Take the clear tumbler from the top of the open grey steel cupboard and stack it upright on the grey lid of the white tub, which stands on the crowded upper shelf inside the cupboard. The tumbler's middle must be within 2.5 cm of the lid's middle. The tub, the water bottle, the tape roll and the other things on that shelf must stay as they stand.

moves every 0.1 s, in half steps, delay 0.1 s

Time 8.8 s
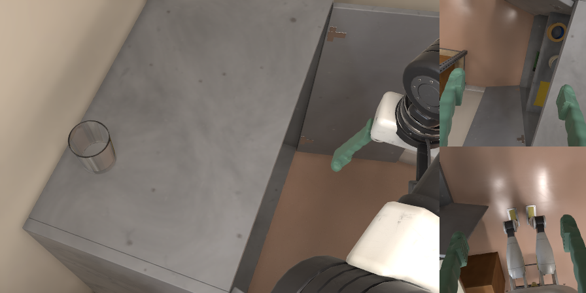C563 R669676279500600500594500465124e728595234 L557676325500600500406500535124e522597261

hold
L492504501500502502500e504494497
L478510501499506506500e513486492
L461518503497512510500e524476487
L445524505496518514500e528474489
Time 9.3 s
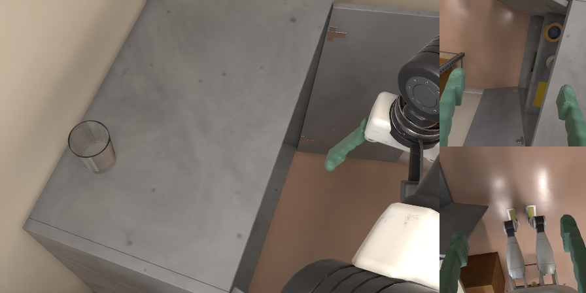C563 R669677279500600500594500465124e728595234 L552679325496600499408497540124e525594259

L433530508496522518500
L424536511496526520500
L420538512496528520500
L420538512497528522500
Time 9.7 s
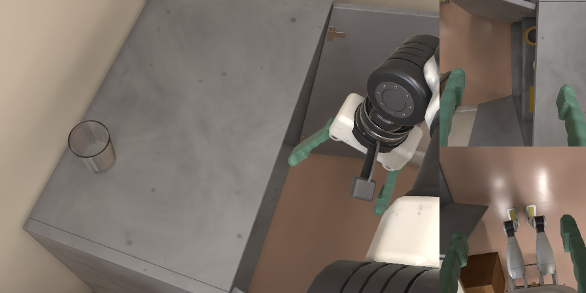C563 R669677279500600500594500465124e728595234 L537686327483598497418488556124e528593261

L420536510497526524500
L422534509497526524500
L424534511495528522500
L426534513495528522500
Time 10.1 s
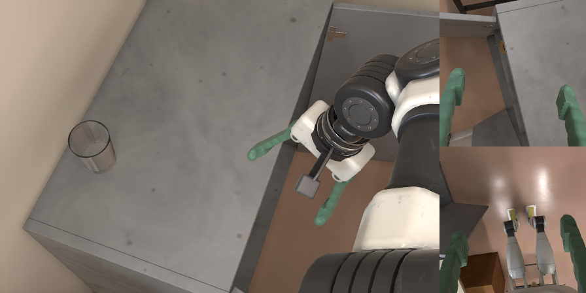C563 R669676279500600500594500465124e728595234 L520693329467594499434478572124e528595264

L428532513495528522500
L432530514497528522500e488516513
L434530512497526524500
L434530512497528524500
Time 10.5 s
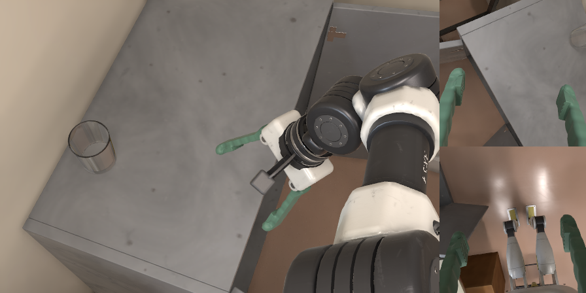C563 R669676279500600500594500465124e728595234 L505700332453588503454472584124e526598267

L436530514495528522500
L438528515495528522500
L440526515497528522500
L442526513497528522500e469530504
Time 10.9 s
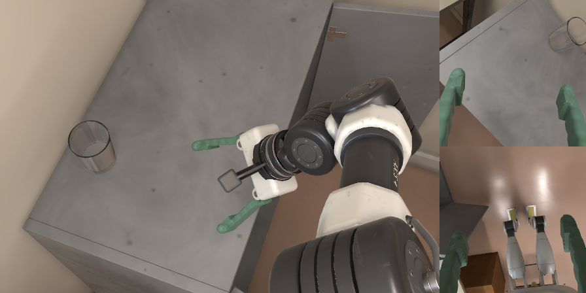C563 R669677279500600500594500465124e728595234 L491706334441580511477470593124e524601269

L444526513497528522500e462536501
L444526515495526522500
L448524516495526522500
L452522516497528522500
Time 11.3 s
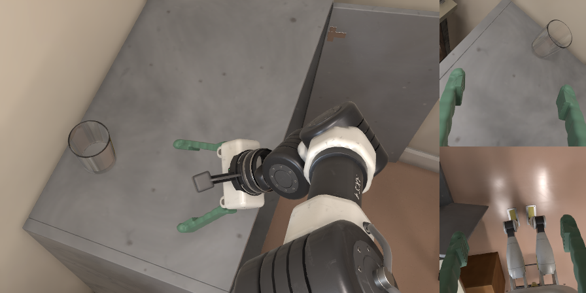C563 R669676279500600500594500465124e728595234 L479712337432570520501473596124e518608270

L454520514497528522500
L452522514495528522500
L454522516495528522500
L455522519495528522500
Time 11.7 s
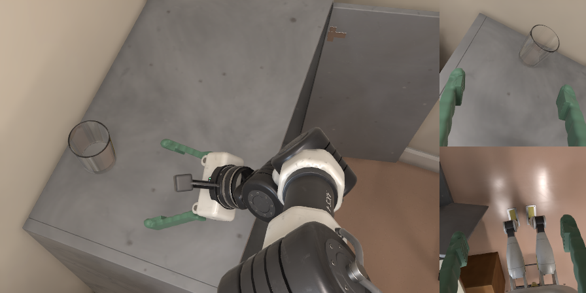C563 R669676279500600500594500465124e728595234 L468717340427560533525479595124e514612270

L457522519498528520500
L460520517498528520500
L464518518495528522500
L466516518495528522500
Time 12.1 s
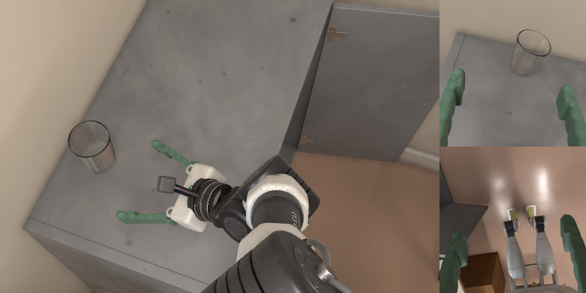C563 R669676279500600500594500465124e728595234 L460721344427550546546488588124e510617269

L468516516496526520500
L472514515498524518500
L478510513498522514500
L485506510499516510500
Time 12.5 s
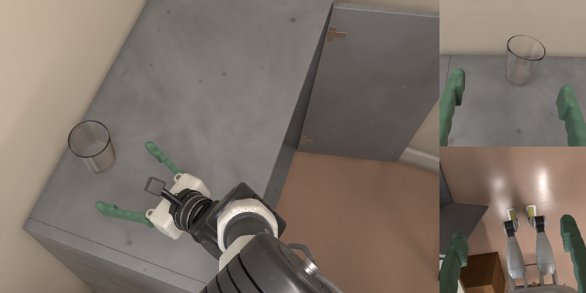C563 R669676279500600500594500465124e728595234 L453724347429542557562498579124e509619270

L491502505499510506500
hold
hold
L500500502500500500500
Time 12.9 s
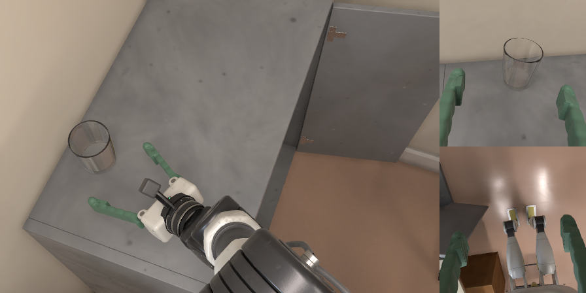C563 R669676279500600500594500465124e728595234 L452724348431541560565500576124e509619271

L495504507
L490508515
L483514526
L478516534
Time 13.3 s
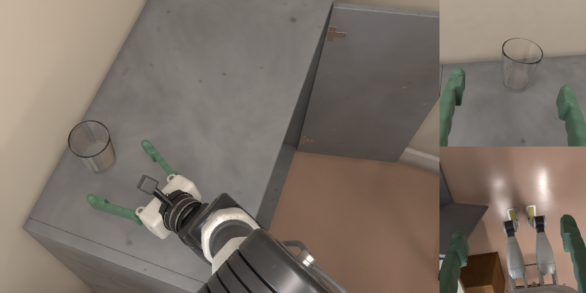C563 R669676279500600500594500465124e728595234 L450726351430540559565500576124e508622272

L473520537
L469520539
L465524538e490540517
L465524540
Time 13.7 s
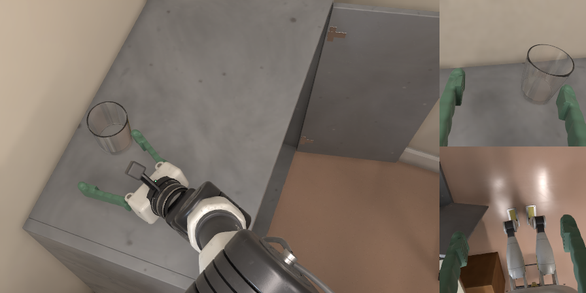C563 R669676279500600500594500465124e728595234 L443730359430541559565500576124e505630275

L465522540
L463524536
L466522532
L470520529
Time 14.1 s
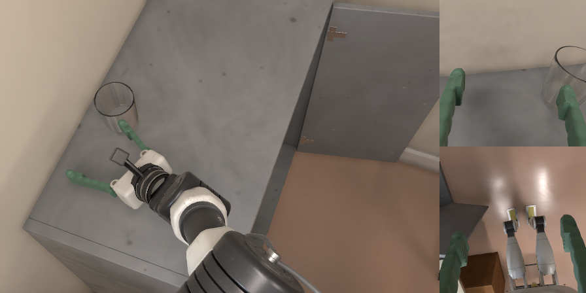C563 R669677279500600500594500465124e728595234 L435735367430541559565500576124e503640277

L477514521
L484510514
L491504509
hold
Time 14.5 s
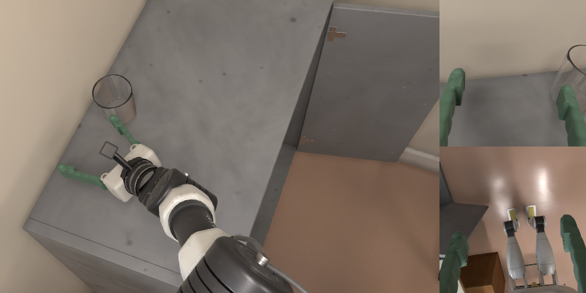C563 R669676279500600500594500465124e728595234 L431738371431541559565500576124e501646277

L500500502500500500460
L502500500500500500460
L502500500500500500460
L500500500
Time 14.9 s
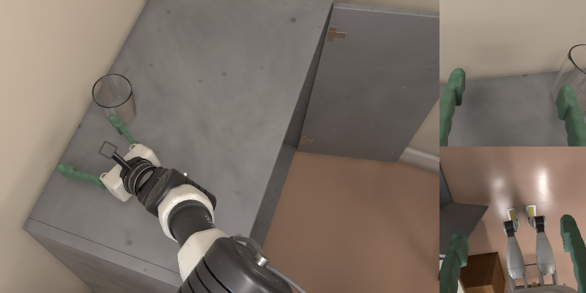C563 R669676279500600500594500465124e728595234 L432738371431541559565500576110e501646277

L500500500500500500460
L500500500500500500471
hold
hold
